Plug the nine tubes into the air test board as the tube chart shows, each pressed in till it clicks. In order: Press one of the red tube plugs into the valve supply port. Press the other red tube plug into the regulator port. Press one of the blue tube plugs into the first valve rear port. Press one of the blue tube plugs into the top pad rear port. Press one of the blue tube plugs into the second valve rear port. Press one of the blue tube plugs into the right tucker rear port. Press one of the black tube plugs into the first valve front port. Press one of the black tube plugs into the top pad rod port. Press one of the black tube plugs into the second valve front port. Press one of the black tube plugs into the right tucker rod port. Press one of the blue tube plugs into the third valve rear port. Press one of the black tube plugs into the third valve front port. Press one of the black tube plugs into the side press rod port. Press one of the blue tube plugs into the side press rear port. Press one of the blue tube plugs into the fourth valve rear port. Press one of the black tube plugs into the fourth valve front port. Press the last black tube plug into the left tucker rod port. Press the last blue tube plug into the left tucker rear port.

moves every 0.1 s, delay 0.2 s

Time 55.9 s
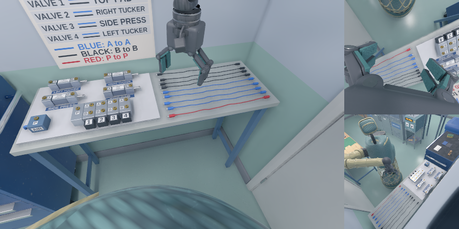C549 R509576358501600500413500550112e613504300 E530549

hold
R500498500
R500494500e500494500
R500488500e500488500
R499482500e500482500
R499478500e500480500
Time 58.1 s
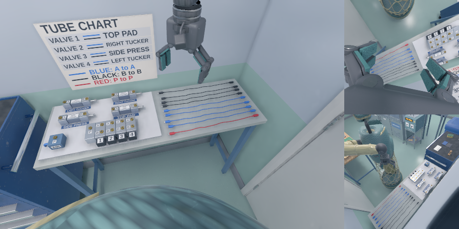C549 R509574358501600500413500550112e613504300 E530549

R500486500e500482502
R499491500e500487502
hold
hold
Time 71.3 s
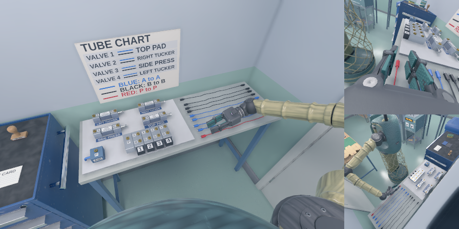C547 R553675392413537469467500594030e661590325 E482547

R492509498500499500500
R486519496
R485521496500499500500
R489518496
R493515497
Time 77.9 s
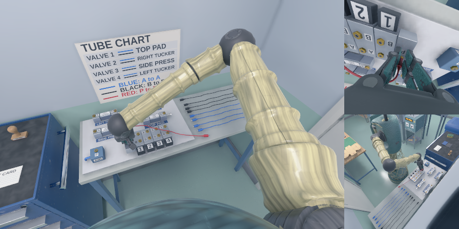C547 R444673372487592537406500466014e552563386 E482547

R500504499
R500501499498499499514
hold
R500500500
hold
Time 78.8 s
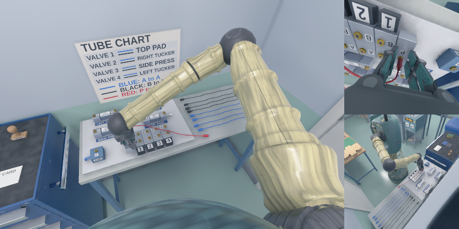C547 R445672371487593535406500465028e552563386 E482547

R523459485497497493500e518467494
R537465496493493486500e525465492
R551475509490489479500e527468490
R557483516488488476500e527475491
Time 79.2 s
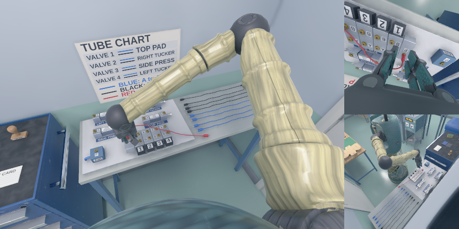C547 R455655366495595531409508460028e561549383 E482547

R557486518488487475500e522481492
R556492517487486475500e516487494
R555499516486486475500e510493496
R554508517485485476500e507501499
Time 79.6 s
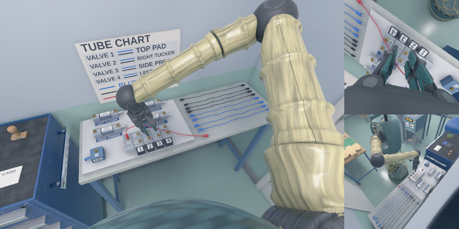C547 R479649373524596516426529440028e572540380 E482547

R553515516484484477500e503506501
R551521515483484478500e499512504
R549524515483484479500e495515505
R548526514483483479500e491517506
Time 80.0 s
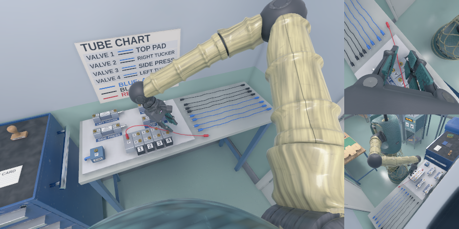C547 R502655380552585504453533418028e575542380 E482547

R548527514482483479500e488517506
R546526514483484480500e478508505
R542524513485485481500e471500504
R535519511487487484500e471500504
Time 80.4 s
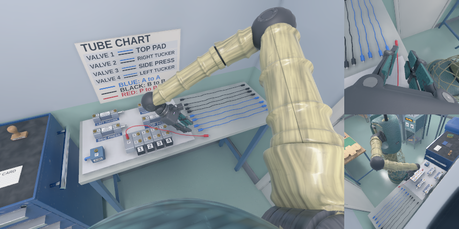C547 R520665385572569499479521404028e573548381 E482547

R529515509490490487500e470496502
R523511507493492491500e476497501
R516508505495494493500e488504502
R511506504496496495500e494506502
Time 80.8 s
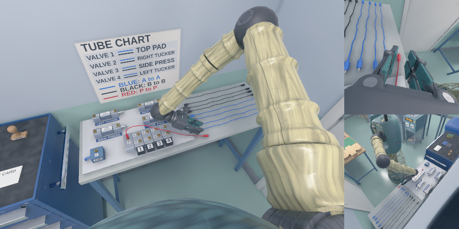C547 R535673390585552502499506400028e561547383 E482547

R508505503497497497500
hold
hold
hold
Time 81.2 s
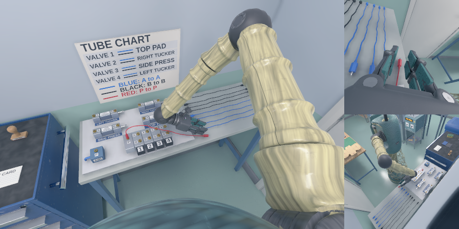C547 R539675391588547504505500400028e557549383 E482547

R508509499500498500500
R515519497500496500500
R515521497500496500500e503512502
R510517498500497500500e503512502
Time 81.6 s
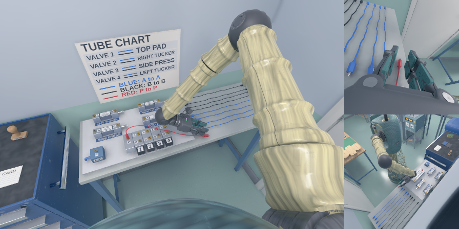C547 R542678391588547506507500400028e558550384 E482547

R505514499e501511502
R502512500e499509502
R501507500
hold
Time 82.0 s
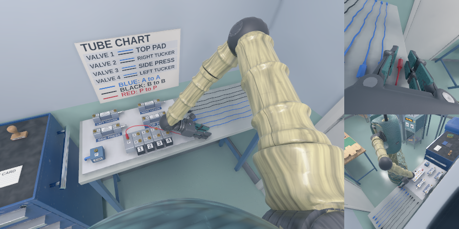C547 R546685390588547509510500401028e558555384 E482547

R501503500500500500490
R501503500500500501490
R501503499499500501490
R501503500499500501491
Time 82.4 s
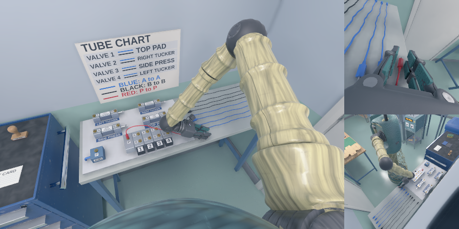C547 R546686391588546509510500401019e558556385 E482547

R501503500500500500492
R501503499500500500493
R501503499499500501493
hold
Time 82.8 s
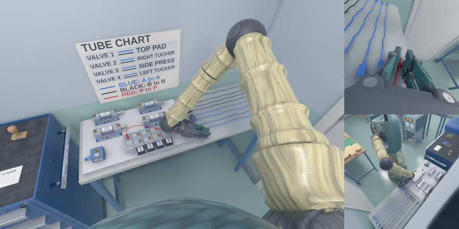C547 R546686391588546510511501401014e557556385 E482547

hold
hold
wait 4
R499490499500501501500
R496477497502502503500e512481496
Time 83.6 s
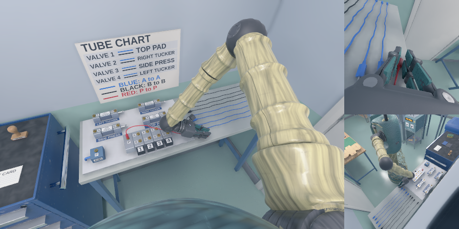C547 R546686391588546510511500401014e557556385 E482547

R486467492507504508500e520472493
R476466487511508513500e522469491
R469468484514511517500e523468489
R464470483517512520500e523472489
